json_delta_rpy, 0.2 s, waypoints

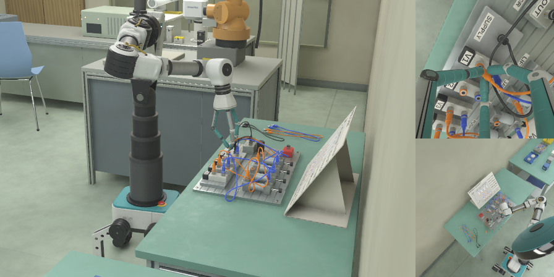R 451 -376 84, 17 -3 -98, 98 -9 17, 8, tips 0 -8 198, 10 5 200, -11 6 200. Base. Camera 683 -2142 787, -17 92 -36, 98 19 3

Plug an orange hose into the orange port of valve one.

{"arm": {"position": {"x": -3.8, "y": -0.5, "z": -1.7}, "rotation": {"roll": 1.0, "pitch": 5.2, "yaw": 0.0}, "grip": 0.00, "thumb": {"thumb_x": 0.0, "thumb_y": 3.0, "thumb_z": -0.8}, "index": {"index_x": -7.0, "index_y": -3.5, "index_z": -2.4}, "middle": {"middle_x": 6.8, "middle_y": -3.8, "middle_z": -2.2}}, "base": {"forward": 0.0, "left": 0.1, "turn_left": 0.0}}
